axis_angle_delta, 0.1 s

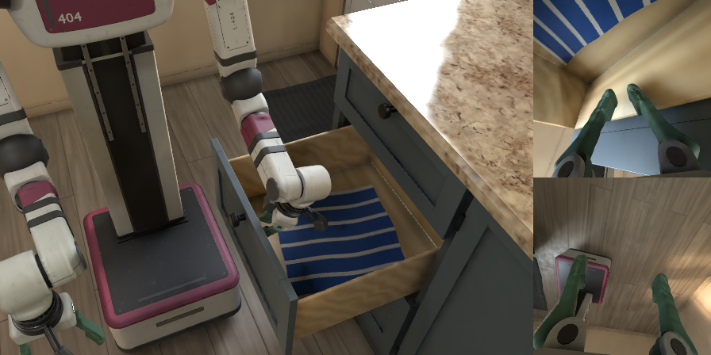R 466 -212 694, 0 0 -100, 0 -100 0, 100. L 288 227 586, -33 -28 -90, 86 -49 -16, 18. Camera 913 -46 1506, -61 27 -74, 39 92 1

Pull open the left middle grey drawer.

right position: 0.0 0.0 0.0
left position: 0.1 -2.7 0.0; rotation: -0.95 0.11 0.31 0.4; gripper: 1.8
